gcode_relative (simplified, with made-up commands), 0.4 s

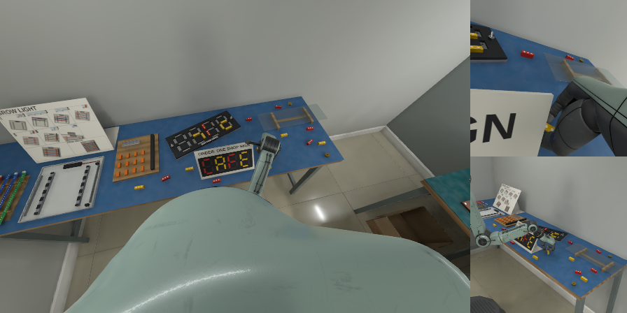R 556 -301 23, 9 10 -99, 79 -62 1, 8, tips 20 37 149, 21 75 150, 8 52 89, -13 49 79. Base. Camera 95 -18 799, 50 -14 -86, -26 -96 0

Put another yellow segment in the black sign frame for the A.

G91 G1 X1.2 Y0.7 Z-0.2 A0.0 B0.0 C0.0 S0.9
M100 (thumb) -0.1 5.6 0.0
M100 (index) 0.1 -3.9 0.0
